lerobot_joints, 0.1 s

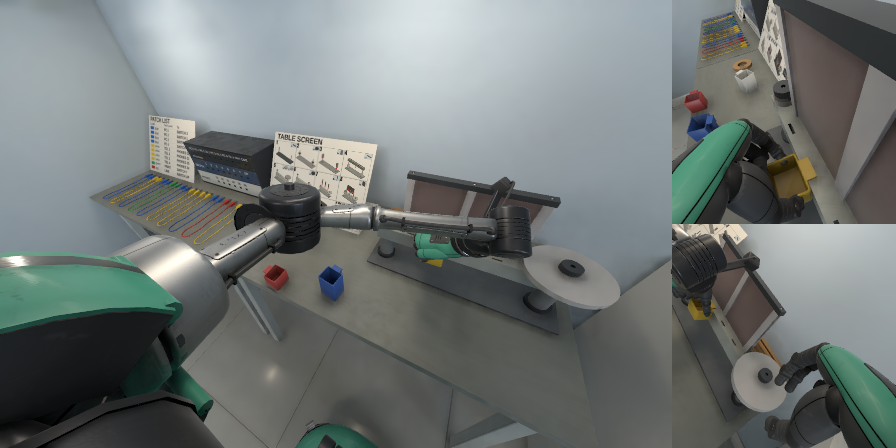R joints 82 82 -64 121 89 -53 5, 494 -242 283, 14 9 -98, 82 55 17, 35, tips 15 22 125, 24 72 126, 6 72 125, -10 40 66, -21 39 59. L joints 82 16 -87 86 41 -112 164, 561 67 127, 42 -5 -90, 1 -100 6, 25, tips 15 -19 124, 15 -72 126, 6 -45 63, -10 -43 55, -21 -42 51. Torso joints 229. Base. Head 32 34. Camera 137 47 548, 62 44 -65, 53 -85 -8
{"right_j1.pos": 82.4, "right_j2.pos": 82.5, "right_j3.pos": -64.4, "right_j4.pos": 120.9, "right_j5.pos": 89.2, "right_j6.pos": -52.8, "right_j7.pos": 5.5, "right_grip.pos": 37, "right_thumb_x.pos": 14.9, "right_thumb_y.pos": 21.7, "right_thumb_z.pos": 124.5, "right_index_x.pos": 23.9, "right_index_y.pos": 72.0, "right_index_z.pos": 125.7, "right_middle_x.pos": 6.4, "right_middle_y.pos": 71.9, "right_middle_z.pos": 125.1, "right_ring_x.pos": -9.9, "right_ring_y.pos": 40.1, "right_ring_z.pos": 65.9, "right_little_x.pos": -21.3, "right_little_y.pos": 38.8, "right_little_z.pos": 59.2, "left_j1.pos": 81.7, "left_j2.pos": 15.5, "left_j3.pos": -86.8, "left_j4.pos": 85.8, "left_j5.pos": 41.4, "left_j6.pos": -112.5, "left_j7.pos": 163.9, "left_grip.pos": 26, "left_thumb_x.pos": 15.1, "left_thumb_y.pos": -18.7, "left_thumb_z.pos": 124.3, "left_index_x.pos": 15.3, "left_index_y.pos": -72.1, "left_index_z.pos": 125.6, "left_middle_x.pos": 6.1, "left_middle_y.pos": -44.8, "left_middle_z.pos": 62.8, "left_ring_x.pos": -10.3, "left_ring_y.pos": -43.0, "left_ring_z.pos": 55.3, "left_little_x.pos": -21.2, "left_little_y.pos": -41.5, "left_little_z.pos": 50.6, "t1.pos": 229.0, "forward.pos": 0.0, "left.pos": 0.0, "turn_left.pos": 0.0, "pan.pos": 32.1, "tilt.pos": 34.1}

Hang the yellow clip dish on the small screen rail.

{"right_j1.pos": 82.4, "right_j2.pos": 82.5, "right_j3.pos": -64.3, "right_j4.pos": 120.9, "right_j5.pos": 89.2, "right_j6.pos": -52.8, "right_j7.pos": 5.5, "right_grip.pos": 37, "right_thumb_x.pos": 15.0, "right_thumb_y.pos": 21.7, "right_thumb_z.pos": 124.5, "right_index_x.pos": 23.9, "right_index_y.pos": 71.6, "right_index_z.pos": 125.8, "right_middle_x.pos": 6.3, "right_middle_y.pos": 71.4, "right_middle_z.pos": 125.1, "right_ring_x.pos": -9.9, "right_ring_y.pos": 40.1, "right_ring_z.pos": 65.9, "right_little_x.pos": -21.3, "right_little_y.pos": 38.8, "right_little_z.pos": 59.3, "left_j1.pos": 81.7, "left_j2.pos": 15.5, "left_j3.pos": -86.8, "left_j4.pos": 85.8, "left_j5.pos": 41.4, "left_j6.pos": -112.5, "left_j7.pos": 164.0, "left_grip.pos": 11, "left_thumb_x.pos": 15.5, "left_thumb_y.pos": -21.2, "left_thumb_z.pos": 123.8, "left_index_x.pos": 15.7, "left_index_y.pos": -70.1, "left_index_z.pos": 125.1, "left_middle_x.pos": 6.1, "left_middle_y.pos": -44.8, "left_middle_z.pos": 62.7, "left_ring_x.pos": -10.5, "left_ring_y.pos": -42.2, "left_ring_z.pos": 56.1, "left_little_x.pos": -20.8, "left_little_y.pos": -40.7, "left_little_z.pos": 51.2, "t1.pos": 229.0, "forward.pos": 0.0, "left.pos": 0.0, "turn_left.pos": 0.0, "pan.pos": 32.1, "tilt.pos": 34.1}
